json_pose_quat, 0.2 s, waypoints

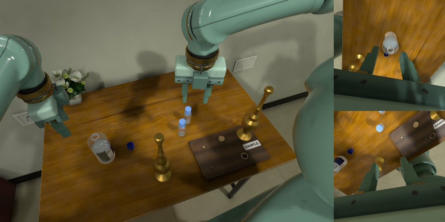R 469 -14 281, 0 1 -100, -44 -90 -1, 45. L 534 329 263, 0 0 -100, 100 3 0, 44. Camera 169 181 678, 57 -22 -79, -38 -92 -2
{"right": {"position": [0.469, -0.014, 0.281], "rotation": [0.005, -0.974, 0.227, 0.000], "gripper": 0.045}, "left": {"position": [0.534, 0.329, 0.263], "rotation": [0.001, 0.698, 0.716, -0.001], "gripper": 0.044}}

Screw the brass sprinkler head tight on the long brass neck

{"right": {"position": [0.493, -0.066, 0.273], "rotation": [-0.002, -0.981, 0.193, 0.000]}}
